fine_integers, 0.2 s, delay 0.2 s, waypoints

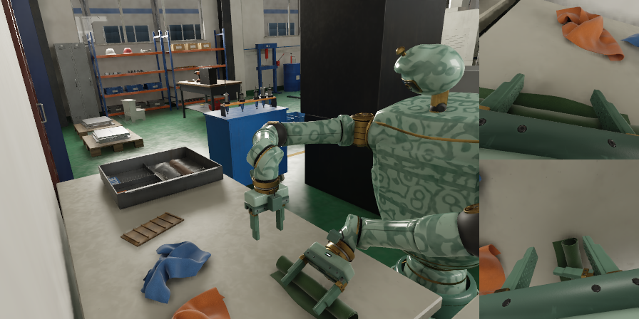R 578 -161 112, 0 0 -100, -100 0 0, 68. L 603 -2 30, 89 0 -45, 0 -100 0, 99. Base. Camera 1004 447 570, -47 -82 -32, -85 52 -7
57831,-16120,11202,-22229,22190,-33,6814,60308,-169,2954,-26760,-65,-16427,9947,0,0,0

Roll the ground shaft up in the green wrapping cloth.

57897,-16188,11138,-22332,22293,86,6813,62099,-139,2146,-26759,-38,-16439,9955,-22,30,0
